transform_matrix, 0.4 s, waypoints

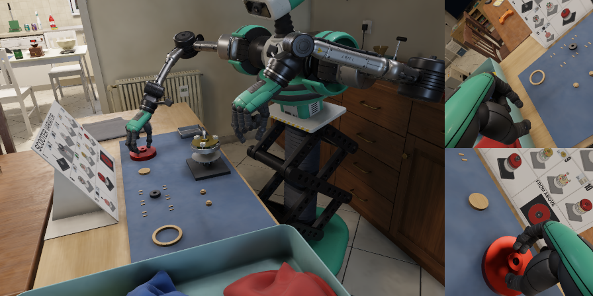R 567 -240 46, 0 0 -100, 96 27 0, 40, tips 15 20 124, 23 74 125, 7 75 125, -10 40 66, -21 40 59. L 489 344 261, -1 0 -100, -94 34 1, 12, tips 15 -28 124, 15 -65 126, 6 -44 74, -10 -40 66, -21 -39 60. Base. Camera 913 922 572, -47 -78 -43, -84 54 -6
right matrix: -0.267 0.964 0.005 0.567 0.964 0.267 0.000 -0.240 -0.001 0.005 -1.000 0.046; gripper: 0.040; thumb: 0.015 0.020 0.124; index: 0.023 0.074 0.125; middle: 0.007 0.075 0.125; ring: -0.010 0.040 0.066; little: -0.021 0.040 0.059
left matrix: -0.342 -0.940 -0.005 0.489 -0.940 0.342 0.001 0.344 0.001 0.005 -1.000 0.261; gripper: 0.012; thumb: 0.015 -0.028 0.124; index: 0.015 -0.065 0.126; middle: 0.006 -0.044 0.074; ring: -0.010 -0.040 0.066; little: -0.021 -0.039 0.060
base: 0.000 0.000 0.000

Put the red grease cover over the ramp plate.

right matrix: -0.266 0.964 0.005 0.567 0.964 0.266 0.001 -0.242 0.000 0.005 -1.000 0.045; gripper: 0.038; thumb: 0.015 0.021 0.124; index: 0.023 0.073 0.125; middle: 0.006 0.074 0.125; ring: -0.010 0.040 0.067
left matrix: -0.342 -0.940 -0.006 0.489 -0.940 0.342 0.001 0.343 0.001 0.006 -1.000 0.261; gripper: 0.011; thumb: 0.015 -0.029 0.125; middle: 0.006 -0.043 0.074; ring: -0.010 -0.041 0.065
